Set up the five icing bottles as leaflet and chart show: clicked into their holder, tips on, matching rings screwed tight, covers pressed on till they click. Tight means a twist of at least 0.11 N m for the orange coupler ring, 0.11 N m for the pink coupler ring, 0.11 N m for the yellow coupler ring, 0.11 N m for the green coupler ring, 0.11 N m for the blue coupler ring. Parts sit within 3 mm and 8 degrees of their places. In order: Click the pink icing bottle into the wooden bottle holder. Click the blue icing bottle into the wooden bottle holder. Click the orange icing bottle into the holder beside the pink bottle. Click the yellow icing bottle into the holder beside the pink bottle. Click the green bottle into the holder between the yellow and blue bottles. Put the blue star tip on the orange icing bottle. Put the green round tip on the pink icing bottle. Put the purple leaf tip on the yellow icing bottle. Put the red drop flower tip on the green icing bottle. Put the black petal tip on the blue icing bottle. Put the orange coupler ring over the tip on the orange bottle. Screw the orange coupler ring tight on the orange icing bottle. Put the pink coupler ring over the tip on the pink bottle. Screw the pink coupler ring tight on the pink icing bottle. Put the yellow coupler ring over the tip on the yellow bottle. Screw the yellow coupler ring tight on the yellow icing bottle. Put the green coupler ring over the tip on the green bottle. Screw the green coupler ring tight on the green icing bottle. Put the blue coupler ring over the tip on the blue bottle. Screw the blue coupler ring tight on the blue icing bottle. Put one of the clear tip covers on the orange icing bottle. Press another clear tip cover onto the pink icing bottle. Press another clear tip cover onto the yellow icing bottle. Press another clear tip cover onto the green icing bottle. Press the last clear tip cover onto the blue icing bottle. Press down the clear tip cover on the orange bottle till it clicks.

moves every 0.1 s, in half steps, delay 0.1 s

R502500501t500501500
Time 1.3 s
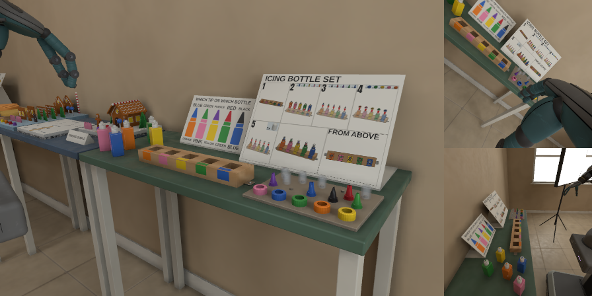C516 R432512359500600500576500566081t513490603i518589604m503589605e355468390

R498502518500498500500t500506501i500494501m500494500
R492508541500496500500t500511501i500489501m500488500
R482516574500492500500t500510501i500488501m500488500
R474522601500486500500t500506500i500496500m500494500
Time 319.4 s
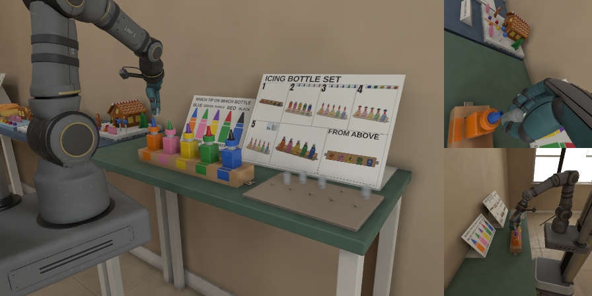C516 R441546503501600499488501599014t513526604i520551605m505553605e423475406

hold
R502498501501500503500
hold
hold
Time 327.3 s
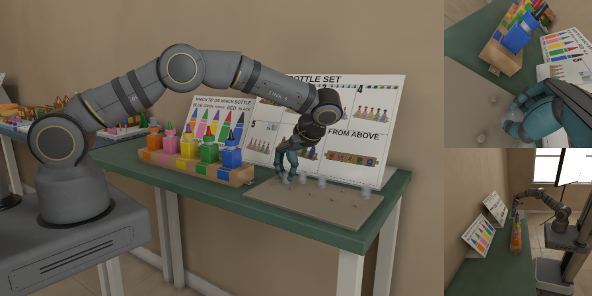C516 R536581439500600500451500587014t514527603i520553605m505554605e478511408

R492478504
R483454511500498500500
R464426522
R449410534500496500500
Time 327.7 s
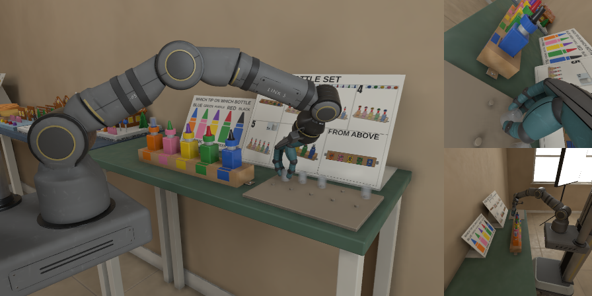C516 R535578440500600500451500587014t514526604i520552605m505553605e477508408

R435400541500494500500
R430398545500492500500
R429398546
R428400548499494502500
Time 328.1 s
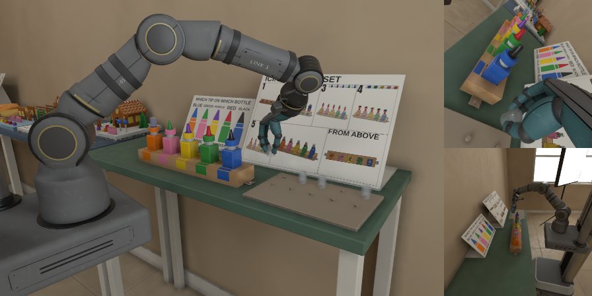C516 R527564445501600500449500586014t514526604i520552605m505553605e467496409

R420410553499494502500
R412426557499492502500
R400454564
R394476567502494501500
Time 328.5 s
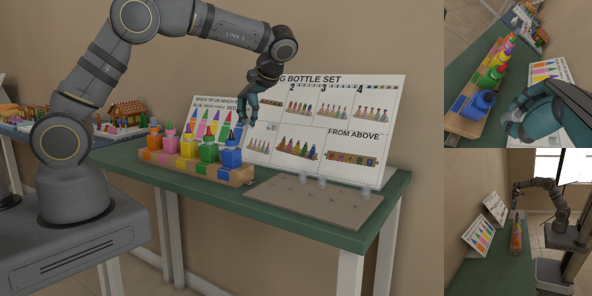C516 R514547454501600500446501584014t514526604i520552605m505553605e456486410

R391492572502494501500
R389498570502494501500
R389500573499494502500
R389500570499494502500t499513496
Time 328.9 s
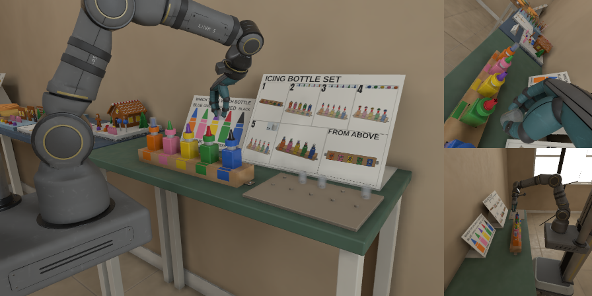C516 R493543467501600500442500582014t514526604i520552604m505553605e444480410

R388500572499492502500
R389500570
R392504570502494501500
R395508568502494501500
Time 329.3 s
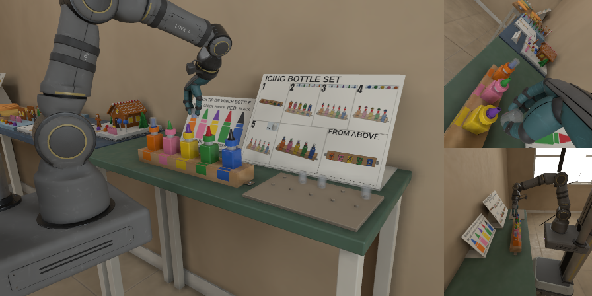C516 R474543479500600499439501579014t512526604i520552604m505553605e436477410

R409512558
R429514546500496500500
R458510527
hold
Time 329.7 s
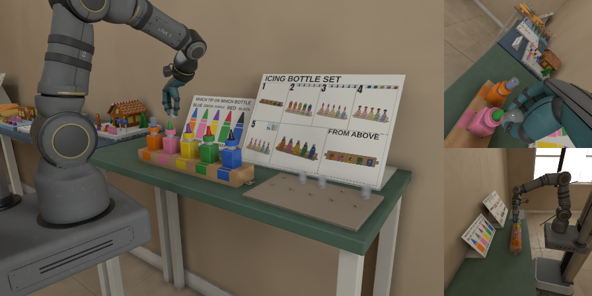C516 R457545490500600499437501578014t512526604i520552604m505553605e432477411

R496500502
hold
hold
R501510498
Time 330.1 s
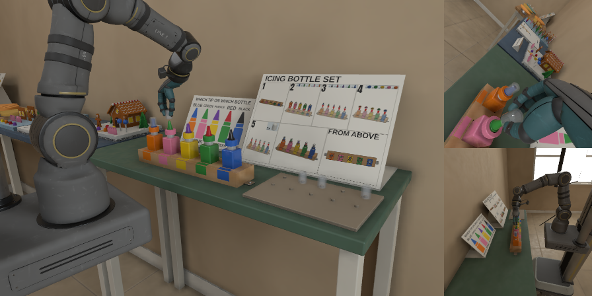C516 R455546491500600499437501577014t512526604i520552604m505553605e432477411

R502518497
R502526497502500501500
R502526497
R501526498
